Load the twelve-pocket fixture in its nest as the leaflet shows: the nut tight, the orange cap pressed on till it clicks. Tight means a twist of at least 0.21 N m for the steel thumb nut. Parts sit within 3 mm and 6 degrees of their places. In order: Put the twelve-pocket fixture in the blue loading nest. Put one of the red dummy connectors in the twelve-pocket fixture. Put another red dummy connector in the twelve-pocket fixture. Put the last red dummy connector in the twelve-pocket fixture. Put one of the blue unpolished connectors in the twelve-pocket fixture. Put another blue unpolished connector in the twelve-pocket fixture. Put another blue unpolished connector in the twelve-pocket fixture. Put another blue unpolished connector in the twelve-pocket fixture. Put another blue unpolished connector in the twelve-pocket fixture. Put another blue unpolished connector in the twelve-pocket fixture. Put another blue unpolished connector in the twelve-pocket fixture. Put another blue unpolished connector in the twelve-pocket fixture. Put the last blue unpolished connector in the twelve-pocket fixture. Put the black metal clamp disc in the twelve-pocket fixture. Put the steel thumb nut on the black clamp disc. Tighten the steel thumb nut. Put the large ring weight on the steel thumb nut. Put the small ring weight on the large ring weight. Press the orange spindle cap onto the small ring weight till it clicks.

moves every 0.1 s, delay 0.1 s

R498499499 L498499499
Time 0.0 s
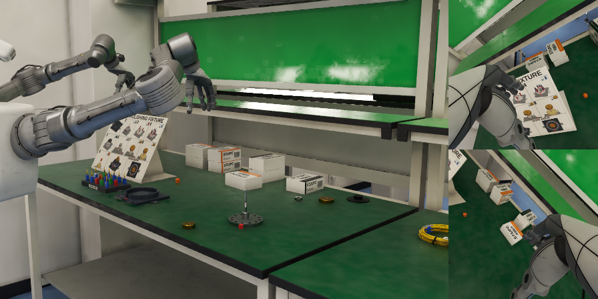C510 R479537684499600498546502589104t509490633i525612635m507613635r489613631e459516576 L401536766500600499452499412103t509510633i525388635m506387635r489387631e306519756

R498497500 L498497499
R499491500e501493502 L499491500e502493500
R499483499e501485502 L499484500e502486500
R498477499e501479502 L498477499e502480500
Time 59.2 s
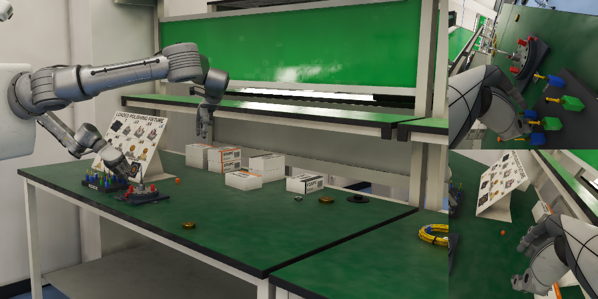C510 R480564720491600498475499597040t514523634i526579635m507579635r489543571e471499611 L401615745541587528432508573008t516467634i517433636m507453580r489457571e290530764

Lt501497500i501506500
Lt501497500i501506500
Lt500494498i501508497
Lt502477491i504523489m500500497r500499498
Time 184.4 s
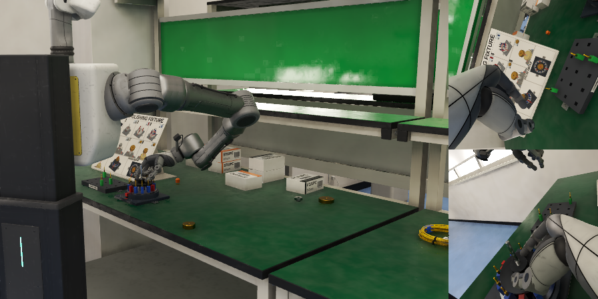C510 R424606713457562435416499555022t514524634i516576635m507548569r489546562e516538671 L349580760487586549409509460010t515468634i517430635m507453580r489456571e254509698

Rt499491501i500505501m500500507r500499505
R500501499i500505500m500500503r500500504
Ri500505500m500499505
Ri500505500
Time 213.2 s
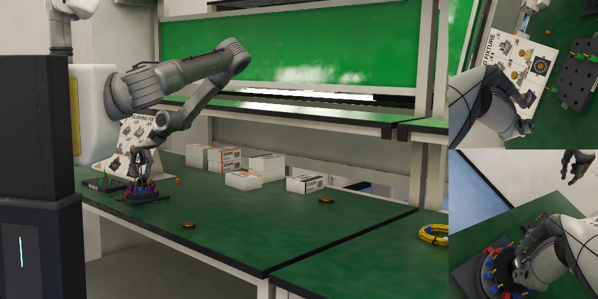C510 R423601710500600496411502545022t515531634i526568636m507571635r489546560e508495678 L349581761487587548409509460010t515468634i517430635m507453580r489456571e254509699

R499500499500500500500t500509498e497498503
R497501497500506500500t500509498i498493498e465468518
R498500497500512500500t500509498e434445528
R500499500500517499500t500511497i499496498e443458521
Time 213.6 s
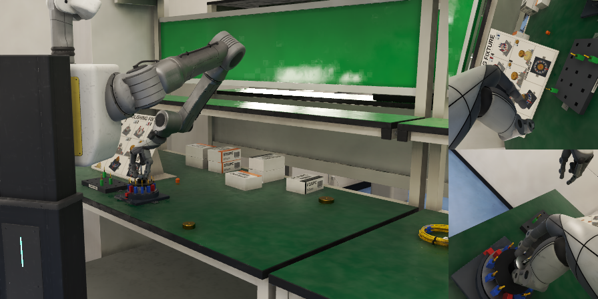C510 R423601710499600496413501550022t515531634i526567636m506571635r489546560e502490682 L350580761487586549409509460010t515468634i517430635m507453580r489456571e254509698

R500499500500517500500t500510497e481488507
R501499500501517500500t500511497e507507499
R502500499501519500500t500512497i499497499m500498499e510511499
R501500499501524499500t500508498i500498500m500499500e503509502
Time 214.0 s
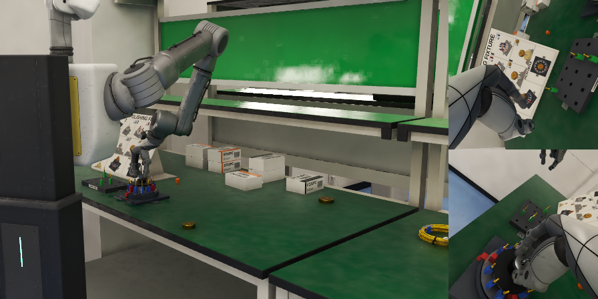C510 R423601710498600496428501570022t515531634i526567635m506571635r489546560e490480686 L349580760487586549409509460010t515468634i517430635m507453580r489456571e254509699

R501499499501522499500t500504499i500498500m500499500
R501500499501512499500t500499500i500499500m500499500e501505502
R501500499i499499499m500499499
Rt500499500i499500499m500500499
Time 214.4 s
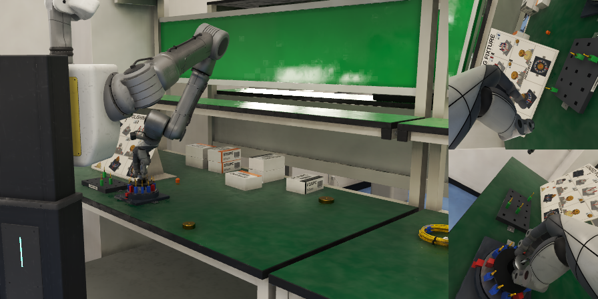C510 R423601711499600497447502585024t515529634i527568636m506571635r489546560e490482687 L349580761487586549409509460010t515468634i517430635m507453580r489456571e254509698

Rt500499500i499501500m500501500
Rt500498500m500502500
R500499498t499496500i500503500m500505500
Rt499494500i500509499m500507500r500498505
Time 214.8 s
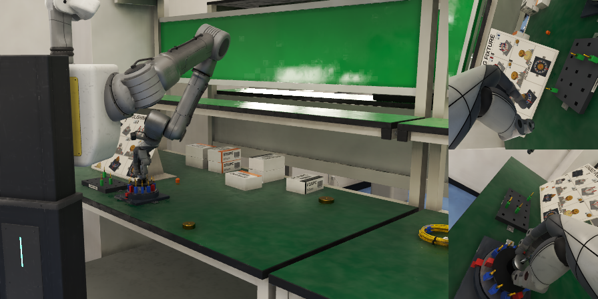C510 R424601711499600497447502585027t515528634i526571636m506573635r489546560e491483687 L349580761487586549409509460010t515468634i517430635m507453580r489456571e254509698

Ri500510499
Ri500506500r500499507
Ri500501500r500499506
Rr500499505
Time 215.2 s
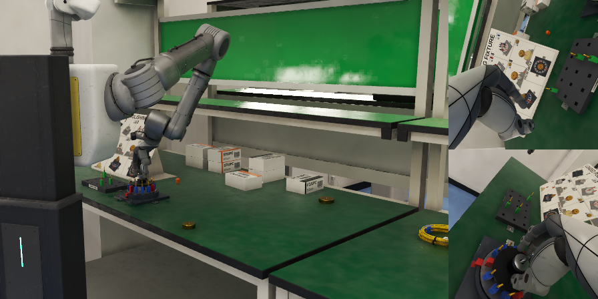C510 R424601711499600497447502585040t514523634i526580635m507579635r489544567e491483687 L349580761487586549409509460010t515468634i517430635m507453580r489456571e254509698

Rr500499503
Rr500500502
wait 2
R500499499500494501500
R500499499500481501500
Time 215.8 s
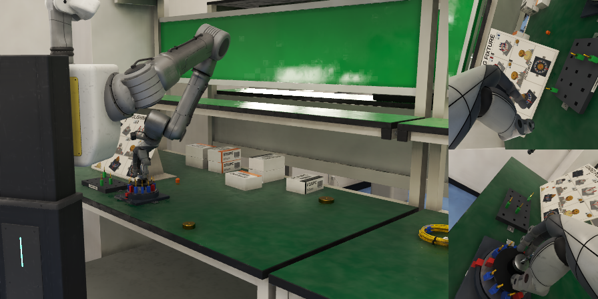C510 R424601711499600497447502585040t514523634i526579635m507579635r489544571e491483687 L349580761487586549409509460010t515468634i517430635m507453580r489456571e254509698

R500499499500467500500
R501500499500455500500
R502500500499448500500
R504500501499445500500
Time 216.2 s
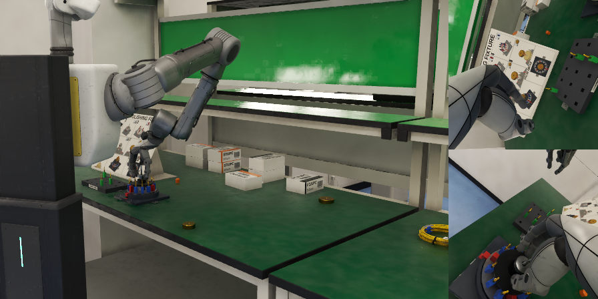C510 R422601710500600497416502554040t514523634i526579635m506579635r489544571e501489682 L349580760487586549409509460010t515468634i517430635m507453580r489456571e254509698

R504499501500445500500
R502499500500444501500
R500498500499444501500
R499498500499445500500
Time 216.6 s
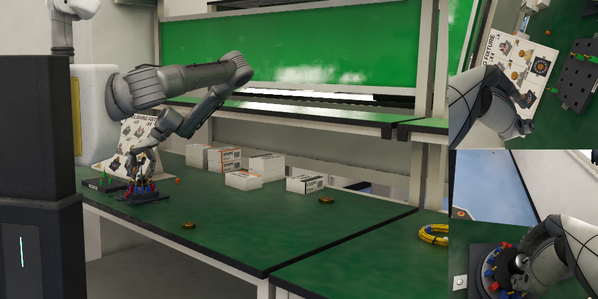C510 R423601709503600499403502477040t514522634i526579635m506579635r489544571e509507680 L350580760487586549409509460010t515468634i517430635m507453580r489456571e254509698

R499499500499445500500
R499499500499444499500
R499499500500444499500
R499499500500444499500e451494525
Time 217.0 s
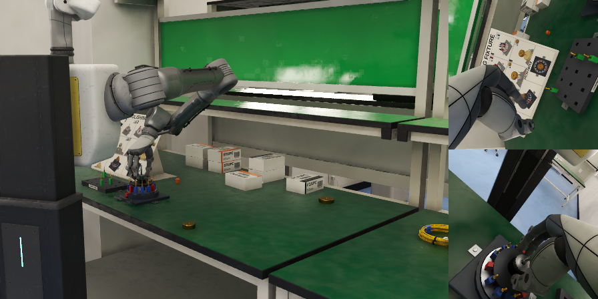C510 R423601709502600500441501419040t514522634i526579635m506579635r489544571e494512692 L349580761487586548409509460010t515468634i517430635m507453580r489456571e254509698

R499498499500444499500
R499499499500444498500
R499499499500445498500
R499499499500445499500e460484510
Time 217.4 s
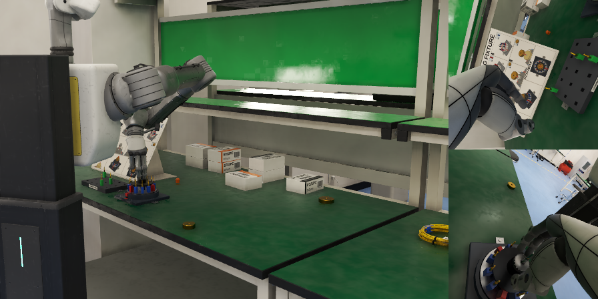C510 R424601709501600502528502404040t514522634i526579635m506579635r489544571e476509700 L349580761487586548409509460010t515468634i517430635m507453580r489456571e254509698

R500498498500444499500
R500498498501444499500
R500499499501444499500
R500499499500444499500
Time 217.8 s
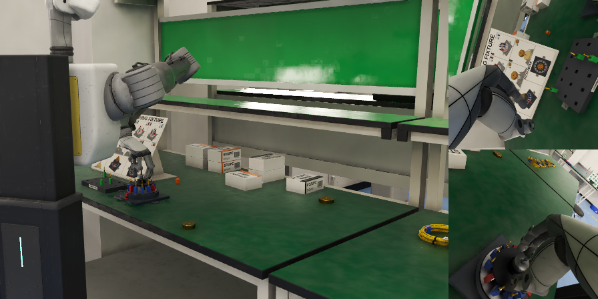C510 R425601709499600503589502454040t514522634i526579635m506579635r489544571e463501703 L349580761487586548409509460010t515468634i517430635m507453580r489456571e254509699

R501499498500444499500e486475497
R501498498501445500500
R500498498501445500500
R500498498500445500500
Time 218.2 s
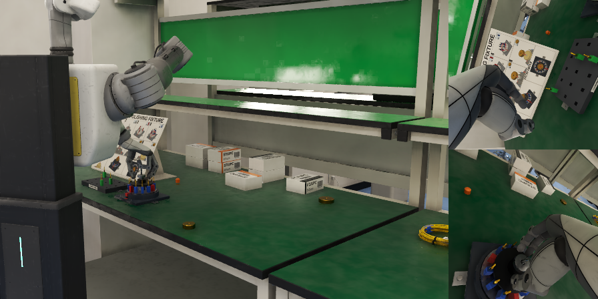C510 R425601710497600502594502533040t514522634i526579635m506579635r489544571e457492702 L349581761487587548409509460010t515468634i517430635m507453580r489456571e254509699

R500498498500445500500e506477491
R501499498501444500500
R501499497501444500500
R501499497500445500500
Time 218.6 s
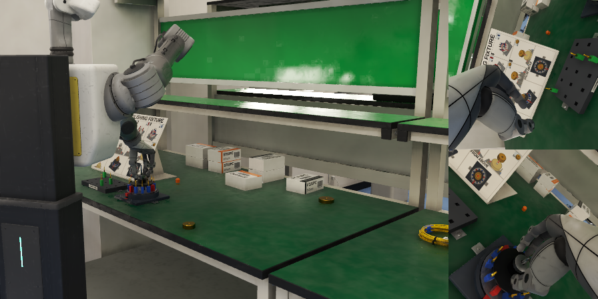C510 R424601711497600500541502591040t514522634i526579635m506579635r489544571e460482698 L349580761487586549409509460010t515468634i517430635m507453580r489456571e254509699

R501499497500445500500e552493482
R501498498500444501500e570504476
R502499499500444501500e565507475
R503499499500445501500e540502481
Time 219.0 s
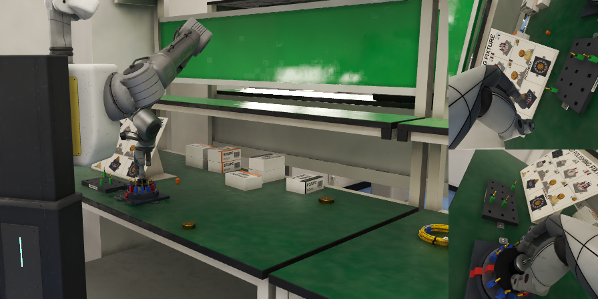C510 R423601711499600497462503592040t514522634i526579635m506579635r489544571e479479691 L349580760487587548409509460010t515468634i517430635m507453580r489456571e254509699

R501499499500449502500e513496491
R500498500499457502500
R500498499499470501500
R501498499500485501500
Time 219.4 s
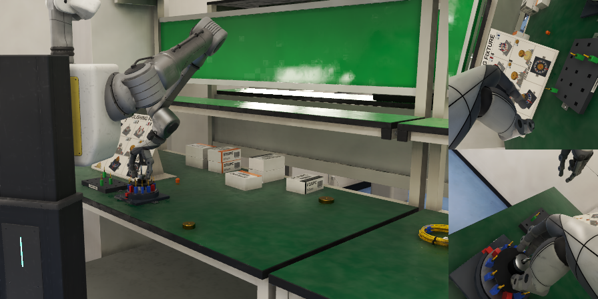C510 R423602710501600497410502543040t514522634i526579635m506579635r489544571e486477687 L349580760487586548409509460010t515468634i517430635m507453580r489456571e254509698

R502499499500496501500
hold
hold
Rt500502500i500498500m500498500
